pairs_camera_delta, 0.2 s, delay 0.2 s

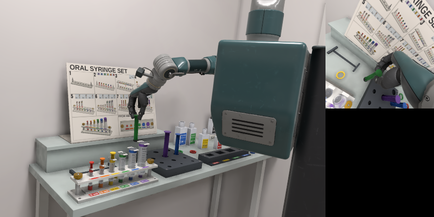R -98 28 1044, -10 98 15, -73 -18 65, 11, tips 15 34 124, 24 60 125, 7 59 125, -10 41 59, -21 40 53. Base. Camera 411, 10 -98 -15

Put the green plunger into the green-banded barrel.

position x=-20 y=-2 z=-95 rotation rx=-0.5 ry=+0.0 rz=-0.2 grip=-11 thumb thumb_x=+1 thumb_y=+10 thumb_z=-3 index index_x=-1 index_y=-6 index_z=-2 middle middle_x=+0 middle_y=-3 middle_z=-1 ring ring_x=-1 ring_y=+1 ring_z=-2 little little_x=+0 little_y=+1 little_z=-1 | base forward=+0 left=+0 turn_left=+0.0
